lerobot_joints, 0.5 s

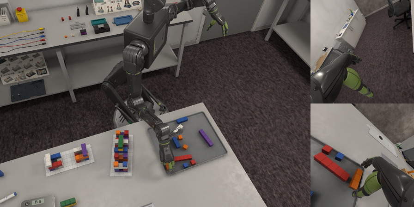R joints 7 13 31 96 -3 -74 17, 420 -515 54, 0 0 -100, 67 -74 0, 85, tips 15 -3 125, 23 97 126, 7 97 125, -10 40 66, -21 39 60. L joints 20 72 12 134 73 -98 38, 368 344 366, 0 0 -100, -100 0 0, 96, tips 15 12 123, 21 -106 124, 4 -106 125, -13 -107 122, -28 -104 102. Torso joints 445. Base. Camera 542 -1142 1469, -21 55 -81, 90 42 6
{"right_j1.pos": 7.2, "right_j2.pos": 13.4, "right_j3.pos": 31.3, "right_j4.pos": 96.3, "right_j5.pos": -2.9, "right_j6.pos": -73.9, "right_j7.pos": 17.2, "right_grip.pos": 88, "right_thumb_x.pos": 14.6, "right_thumb_y.pos": -3.1, "right_thumb_z.pos": 124.5, "right_index_x.pos": 23.5, "right_index_y.pos": 96.8, "right_index_z.pos": 125.7, "right_middle_x.pos": 6.8, "right_middle_y.pos": 96.9, "right_middle_z.pos": 125.3, "right_ring_x.pos": -9.8, "right_ring_y.pos": 40.3, "right_ring_z.pos": 65.9, "right_little_x.pos": -21.4, "right_little_y.pos": 39.2, "right_little_z.pos": 59.7, "left_j1.pos": 19.6, "left_j2.pos": 71.6, "left_j3.pos": 12.5, "left_j4.pos": 133.6, "left_j5.pos": 73.3, "left_j6.pos": -97.9, "left_j7.pos": 37.7, "left_grip.pos": 100, "left_thumb_x.pos": 15.0, "left_thumb_y.pos": 12.0, "left_thumb_z.pos": 123.1, "left_index_x.pos": 21.1, "left_index_y.pos": -105.6, "left_index_z.pos": 124.2, "left_middle_x.pos": 4.0, "left_middle_y.pos": -106.2, "left_middle_z.pos": 125.3, "left_ring_x.pos": -12.6, "left_ring_y.pos": -106.9, "left_ring_z.pos": 121.5, "left_little_x.pos": -28.2, "left_little_y.pos": -104.4, "left_little_z.pos": 102.2, "t1.pos": 444.8, "forward.pos": 0.0, "left.pos": 0.0, "turn_left.pos": 0.0}

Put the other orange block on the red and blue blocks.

{"right_j1.pos": 6.9, "right_j2.pos": 13.4, "right_j3.pos": 31.4, "right_j4.pos": 95.7, "right_j5.pos": -2.8, "right_j6.pos": -73.0, "right_j7.pos": 17.2, "right_grip.pos": 88, "right_thumb_x.pos": 14.7, "right_thumb_y.pos": -2.2, "right_thumb_z.pos": 124.5, "right_index_x.pos": 23.4, "right_index_y.pos": 97.0, "right_index_z.pos": 125.7, "right_middle_x.pos": 6.8, "right_middle_y.pos": 97.1, "right_middle_z.pos": 125.3, "right_ring_x.pos": -9.9, "right_ring_y.pos": 40.4, "right_ring_z.pos": 66.0, "right_little_x.pos": -21.1, "right_little_y.pos": 39.2, "right_little_z.pos": 59.8, "left_j1.pos": 19.6, "left_j2.pos": 71.6, "left_j3.pos": 12.4, "left_j4.pos": 133.6, "left_j5.pos": 73.3, "left_j6.pos": -97.9, "left_j7.pos": 37.7, "left_grip.pos": 100, "left_thumb_x.pos": 15.0, "left_thumb_y.pos": 12.0, "left_thumb_z.pos": 123.1, "left_index_x.pos": 21.1, "left_index_y.pos": -105.6, "left_index_z.pos": 124.2, "left_middle_x.pos": 4.0, "left_middle_y.pos": -106.2, "left_middle_z.pos": 125.3, "left_ring_x.pos": -12.6, "left_ring_y.pos": -106.9, "left_ring_z.pos": 121.5, "left_little_x.pos": -28.2, "left_little_y.pos": -104.4, "left_little_z.pos": 102.2, "t1.pos": 444.8, "forward.pos": 0.0, "left.pos": 0.0, "turn_left.pos": 0.0}
